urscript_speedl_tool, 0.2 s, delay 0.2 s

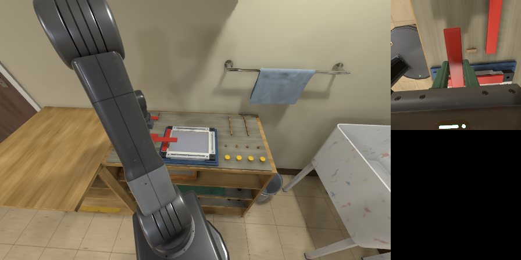R -242 593 522, -1 100 0, 6 0 100, 25. Base. Camera 1486, 0 72 70, 100 0 0

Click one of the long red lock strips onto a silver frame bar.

speedl(in_tool([-0.257, -0.082, 0.019, 0.00, 0.00, 0.00]), a=5)
rq_move(254)
set_base([0.000, 0.000, 0.00])
